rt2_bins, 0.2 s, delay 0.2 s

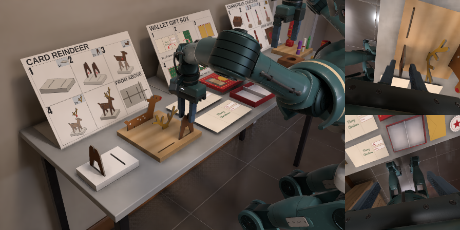R 287 -26 278, 0 0 -100, 0 -100 0, 110. L 353 367 92, -1 0 -100, 99 10 -1, 32. Base. Camera -266 964 615, 65 -56 -52, -65 -76 1

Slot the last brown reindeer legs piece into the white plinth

0 128 128 128 128 128 128 0 128 128 125 128 128 128 180 128 128 128
